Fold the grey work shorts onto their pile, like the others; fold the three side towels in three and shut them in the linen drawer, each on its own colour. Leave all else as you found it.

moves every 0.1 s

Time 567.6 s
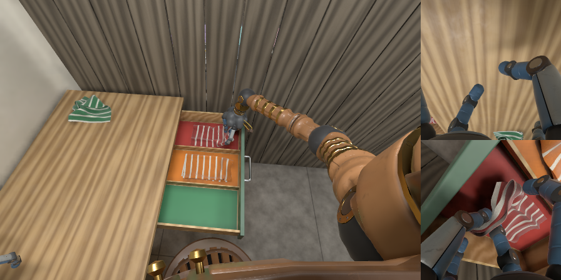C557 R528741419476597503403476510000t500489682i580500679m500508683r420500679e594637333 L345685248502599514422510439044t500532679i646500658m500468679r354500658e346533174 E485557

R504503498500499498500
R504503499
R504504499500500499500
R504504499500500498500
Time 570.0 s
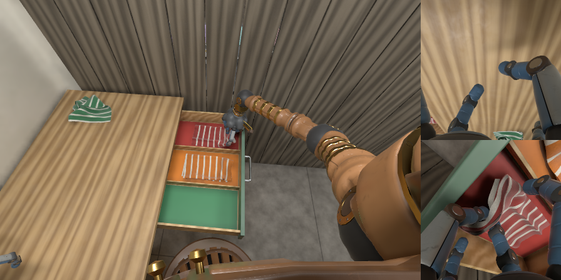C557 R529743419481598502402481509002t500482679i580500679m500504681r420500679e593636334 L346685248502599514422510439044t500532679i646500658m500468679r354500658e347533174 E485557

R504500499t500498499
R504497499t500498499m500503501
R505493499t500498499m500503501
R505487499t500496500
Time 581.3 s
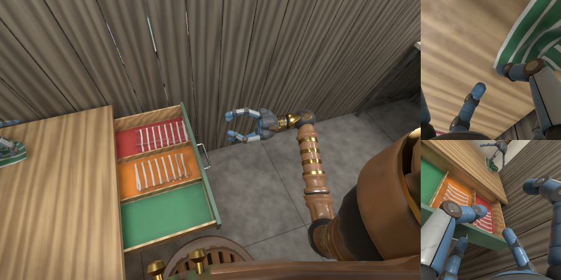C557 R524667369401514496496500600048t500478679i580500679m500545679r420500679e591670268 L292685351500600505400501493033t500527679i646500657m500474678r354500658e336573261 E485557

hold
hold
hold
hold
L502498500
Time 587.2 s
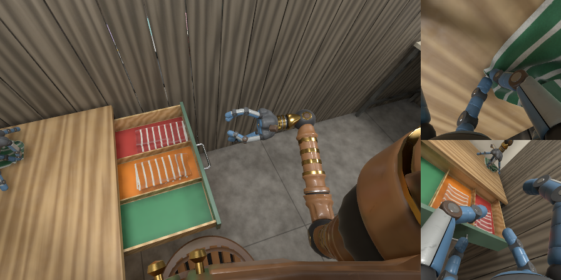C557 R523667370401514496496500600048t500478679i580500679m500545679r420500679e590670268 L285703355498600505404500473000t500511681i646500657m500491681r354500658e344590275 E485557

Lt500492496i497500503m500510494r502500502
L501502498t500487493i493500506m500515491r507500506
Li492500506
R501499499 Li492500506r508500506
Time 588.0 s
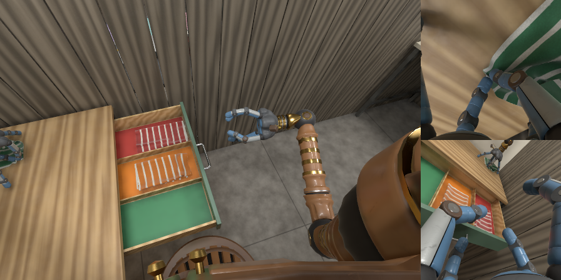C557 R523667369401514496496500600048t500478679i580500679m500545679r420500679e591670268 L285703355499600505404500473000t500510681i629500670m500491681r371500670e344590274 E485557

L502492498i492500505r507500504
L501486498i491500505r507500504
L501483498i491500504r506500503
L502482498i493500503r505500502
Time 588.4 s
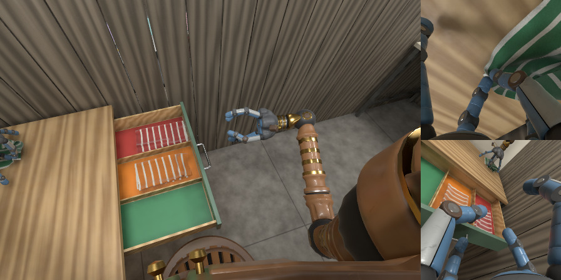C557 R524667369401514496496500600048t500478679i580500679m500545679r420500679e591670268 L286697354498600505404500473000t500510681i618500675m500491681r379500675e342586271 E485557

L502483497r504500502
L501483497r504500502
L501484498r504500502
L501487498r503500501
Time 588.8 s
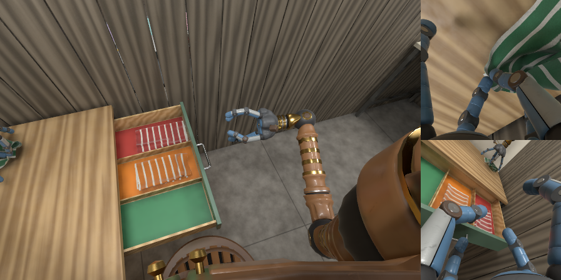C557 R524667369401514496496500600048t500478679i580500679m500545679r420500679e591670268 L286691353498600505404500473000t500510681i616500676m500491681r384500677e339581268 E485557

L501492498e500496503
Le502498505
hold
hold
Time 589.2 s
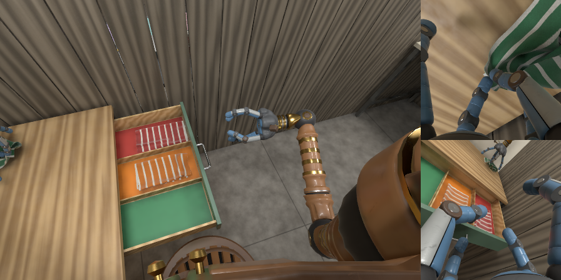C557 R524667369401514496496500600048t500478679i580500679m500545679r420500679e591670268 L285690353498600505404500473000t500510681i616500676m500491681r385500677e339579268 E485557

hold
hold
hold
L502492499501499500500
L503484498
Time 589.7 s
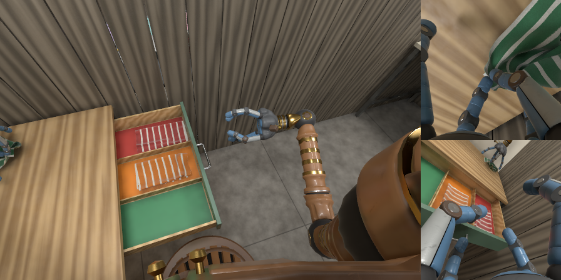C557 R524667369401514496496500600048t500478679i580500679m500545679r420500679e591670268 L286688353498600506404500472000t500510681i616500676m500491681r385500677e338578267 E485557

L504477496500498501500
L505472495500497501500
L504469494501497500500e495477489
L505469493501497500500e495477489
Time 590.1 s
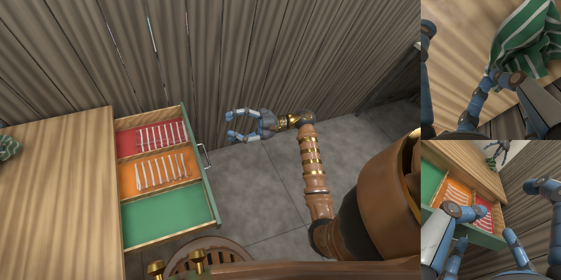C557 R524667369401514496496500600048t500478679i580500679m500545679r420500679e591670268 L287676351497600507405499468000t500510681i616500676m500491681r385500677e335569261 E485557

L506470493501497500500e495478488
L507470493501497500500
L507471491500496501500
L508472490500496501500
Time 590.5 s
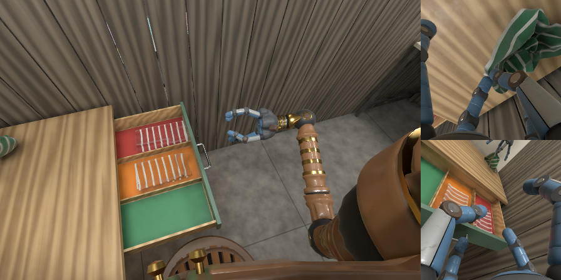C557 R524667369401514496496500600048t500478679i580500679m500545679r420500679e591670268 L290663348494600507407497463000t500510681i616500676m500491681r385500677e333558253 E485557

L507472489501496500500e499478487
L506471488501495500500
L508472488501494500500
L510474486501494500500
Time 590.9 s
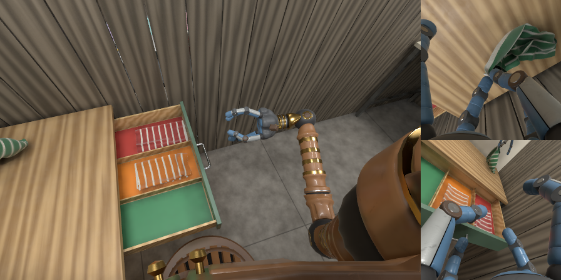C557 R524666370401514496496500600048t500478679i580500679m500545679r420500679e591670268 L292651343493599509411497455000t500510681i616500676m500491681r385500677e332546245 E485557

L510476485501494500500e501479485
L510476483501493500500e502477485
L510476482501494500500
L510476482501494500500
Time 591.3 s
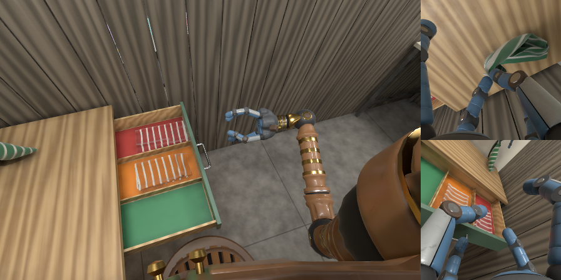C557 R524667370401514496496500600048t500478679i580500679m500545679r420500679e591670268 L296641336491599510416497447000t500510681i616500676m500491681r385500677e333536236 E485557

L509476481501494500500
L509476481501494500500e503486481
L511477481500494500500e502492478
L513478481500494500500e500499476
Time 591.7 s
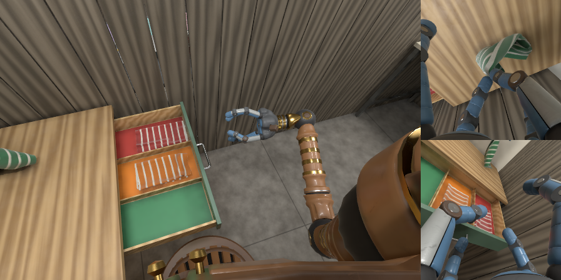C557 R524667370401514496496500600048t500478679i580500679m500545679r420500679e591670268 L300631327489599510421497439000t500510681i616500676m501491681r385500677e335529226 E485557

L514479480501493500500e500501474
L513479480501493500500e501503474
L512480480501494501500e501503476
L512482480501494501500
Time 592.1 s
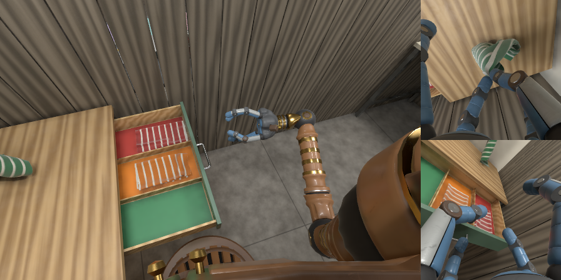C557 R524667370401514496496500600048t500478679i580500679m500545679r420500679e591670269 L305622319486598511428498431000t500510681i616500677m501491681r385500677e335529213 E485557

L512483479501493500500e505494479
L513484478501492500500e503504476
L513485477501492501500e504502476
L513485476501492501500e507495477
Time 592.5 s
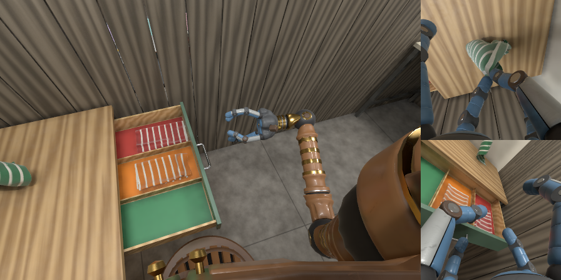C557 R524667370401514496496500600048t500478679i580500679m500545679r420500679e591670269 L311616309483598512437498422000t500510681i616500676m501491681r385500677e338527201 E485557

L514484476501492500500e506502475
L515483476501492500500e506505475
L515484476501492500500e507503476
L515483477501493500500e505508477
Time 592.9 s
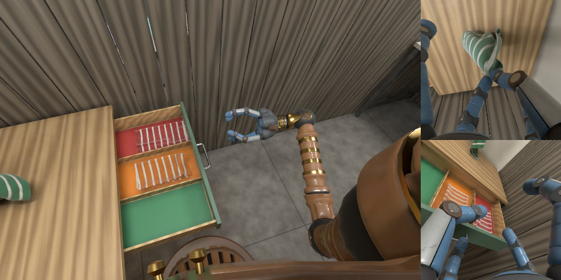C557 R523667370401514496496500600048t500478679i580500679m500545679r420500679e591670269 L316608299481597512447500415000t500510681i616500676m501491681r385500677e341527189 E485557

L515485478501493501500e506507477
L515488478501493501500e507508479
L513490482501494500500e503514483
L510492487501495500500e495532489
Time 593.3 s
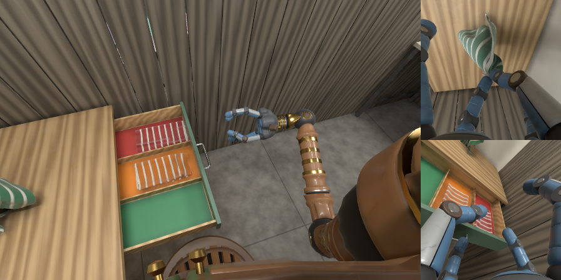C557 R523667370401514496496500600048t500478679i580500679m500545679r420500679e591670269 L322603290478597512456501410000t500510681i616500676m501491681r385500677e344532179 E485557

L508494489500496500500e490550493
L508495488500496500500e491556497
L510493483500495500500e493559499
L513491479500494501500e495559499
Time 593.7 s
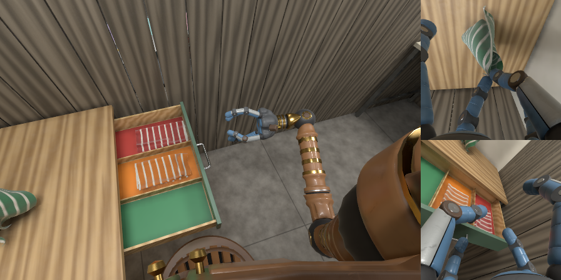C557 R523667370401514496496500600048t500478679i580500679m500545679r420500679e591670269 L326600283477597512463503407000t500510681i616500677m501491681r385500677e341556175 E485557

L512492481501494501500e499548502
Re500500500 L509495485500495500500e499534503
L505497491e499515504
Le498505504
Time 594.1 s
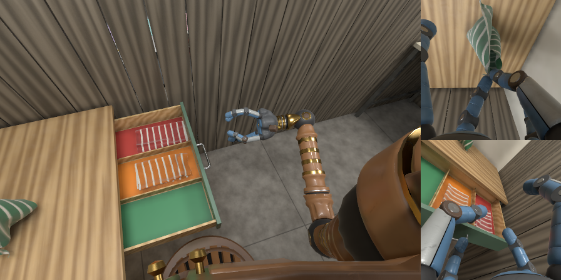C557 R523668370401514496496500600048t500478679i580500679m500545679r420500679e591670269 L328599278475596512468503405000t500510681i616500677m501491681r385500677e342573175 E485557

hold
hold
hold
hold
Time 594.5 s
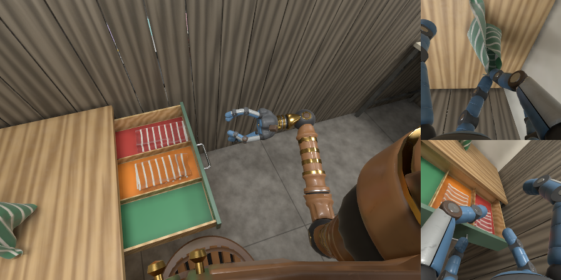C557 R523667370401514496496500600048t500478679i580500679m500545679r420500679e591670269 L328599278476596511468503405000t500510681i616500677m501491681r385500677e341572175 E485557

R501499499 L502498499
R501494499e501496501 L502494499e499495501
R501487499e501488501 L502486500e499487501
R502480499e501481501 L501478499e499481501
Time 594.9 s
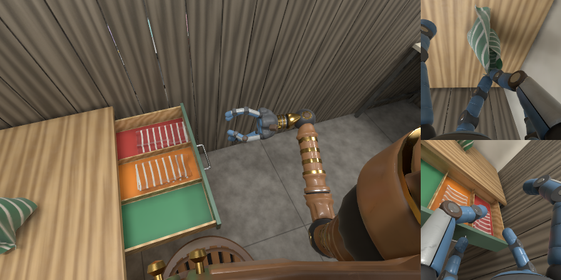C557 R523667370401514496496500600048t500478679i580500679m500545679r420500679e591671269 L328598278476596511468503405000t500510681i616500677m501491681r385500677e341572175 E485557

R502475499e501479501 L501474499e499477502
R501476499e501479501 L502476499e499478502
R501478499e501479501 L502477499e499479501
R501480500e500480501 L501479499e500480501
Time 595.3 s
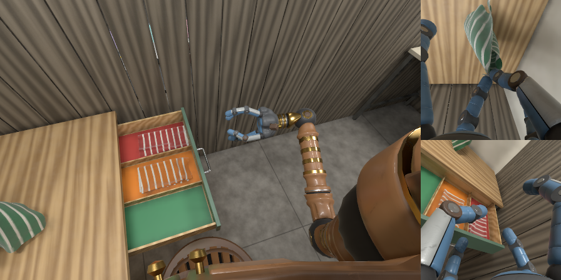C557 R523665370401514496496500600048t500478679i580500679m500545679r420500679e591671269 L328597278476596511468503405000t500510681i616500677m501491681r385500677e341572176 E485557

R501480500e500480501 L501480499e500481501
R501482499e500480500 L502481499e500482501
R502487499e499481499 L502486499e500484500
Re499490500
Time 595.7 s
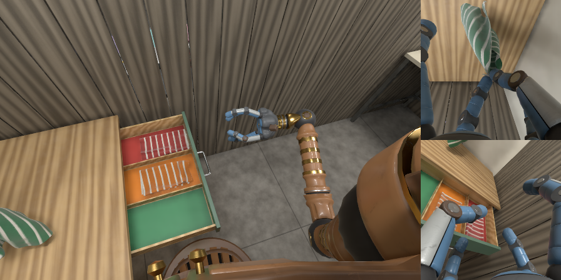C557 R523667370401514496496500600048t500478679i580500679m500545679r420500679e591671269 L328599278476596511468503405000t500510681i616500677m501491681r385500677e341572175 E485557

R501499499
hold
hold
hold
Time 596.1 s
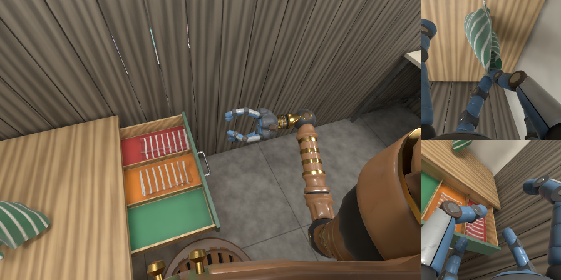C557 R523667370401514496496500600048t500478679i580500679m500545679r420500679e591670269 L328599278476596511468503405000t500510681i616500677m501491681r385500677e341572175 E485557

L502498499
hold
hold
hold
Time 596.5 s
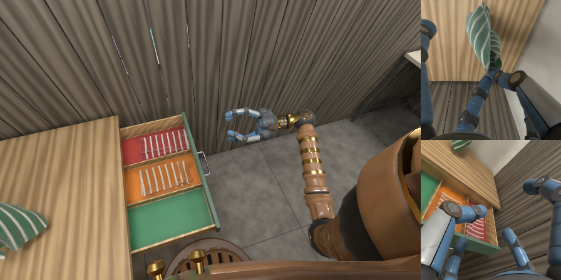C557 R523667370401514496496500600048t500478679i580500679m500545679r420500679e591670269 L328599278476596511468503405000t500510681i616500677m501491681r385500677e341572175 E485557

hold
hold
hold
hold
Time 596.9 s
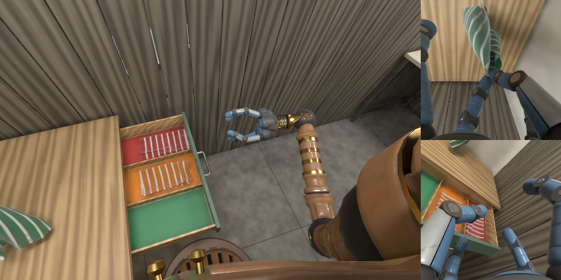C557 R523667370401514496496500600048t500478679i580500679m500545679r420500679e591670269 L328599278476596511468503405000t500510681i616500677m501491681r385500677e341572175 E485557

hold
hold
hold
hold
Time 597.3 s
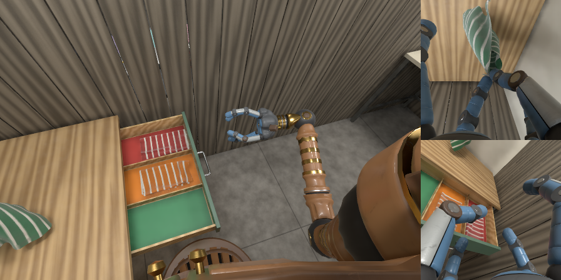C557 R523667370401514496496500600048t500478679i580500679m500545679r420500679e591670269 L328598278476596511468503405000t500510681i616500677m501491681r385500677e341572175 E485557

hold
hold
hold
hold
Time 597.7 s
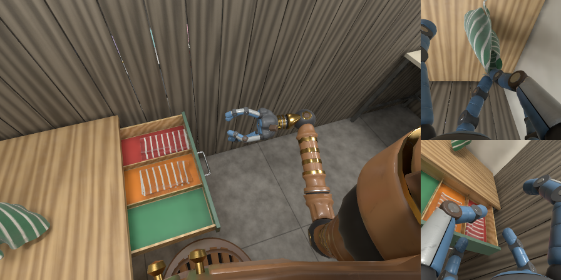C557 R523667370401514496496500600048t500478679i580500679m500545679r420500679e591670269 L328598278476596511468503405000t500510681i616500677m501491681r385500677e341572175 E485557

hold
hold
hold
hold
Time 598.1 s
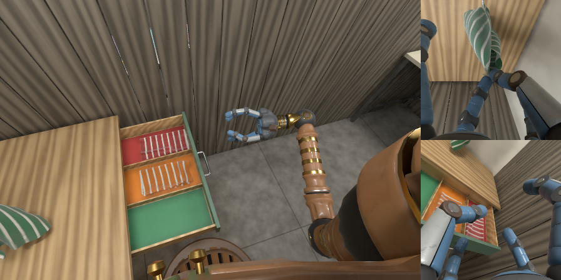C557 R523667370401514496496500600048t500478679i580500679m500545679r420500679e591670269 L328598278476596511468503405000t500510681i616500677m501491681r385500677e341572175 E485557

hold
hold
hold
hold
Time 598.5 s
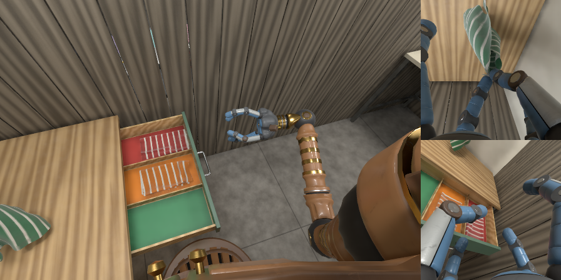C557 R523667370401514496496500600048t500478679i580500679m500545679r420500679e591670269 L328598278476596511468503405000t500510681i616500677m501491681r385500677e341572175 E485557

hold
hold
hold
hold
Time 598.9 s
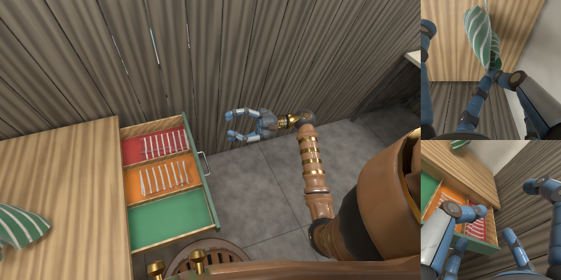C557 R523667370401514496496500600048t500478679i580500679m500545679r420500679e591670269 L328598278476596511468503405000t500510681i616500677m501491681r385500677e341572175 E485557

hold
hold
hold
hold
